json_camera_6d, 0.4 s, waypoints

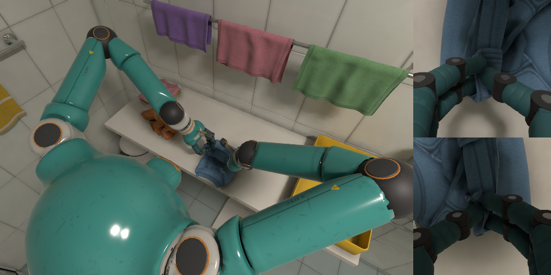R 91 86 843, -11 18 98, 66 -73 21, 0, tips 0 -8 144, 12 8 145, -12 10 146. L 10 36 884, 49 47 73, -46 86 -24, 0, tips 0 6 144, 12 -4 145, -12 -8 146. Base. Camera 1667, -2 -61 -79
{"right": {"position": [0.091, 0.086, 0.843], "rotation": [-0.747, -0.664, 0.037, 0.656, -0.726, 0.209], "gripper": 0.000, "thumb": [0.000, -0.008, 0.144], "index": [0.012, 0.008, 0.145], "middle": [-0.012, 0.010, 0.146]}, "left": {"position": [0.010, 0.036, 0.884], "rotation": [0.739, 0.218, -0.638, -0.458, 0.856, -0.239], "gripper": 0.000, "thumb": [0.000, 0.006, 0.144], "index": [0.012, -0.004, 0.145], "middle": [-0.012, -0.008, 0.146]}, "base": [0.000, 0.000, 0.000]}

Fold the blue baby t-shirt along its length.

{"right": {"position": [0.078, 0.113, 0.846], "rotation": [-0.746, -0.664, 0.043, 0.651, -0.714, 0.257], "gripper": 0.000, "thumb": [0.000, -0.006, 0.143], "index": [0.012, 0.005, 0.145], "middle": [-0.012, 0.007, 0.145]}, "left": {"position": [-0.004, 0.063, 0.886], "rotation": [0.740, 0.218, -0.636, -0.482, 0.832, -0.276], "gripper": 0.000, "thumb": [0.000, 0.005, 0.143], "index": [0.012, -0.004, 0.145], "middle": [-0.012, -0.004, 0.145]}, "base": [0.000, 0.000, 0.000]}
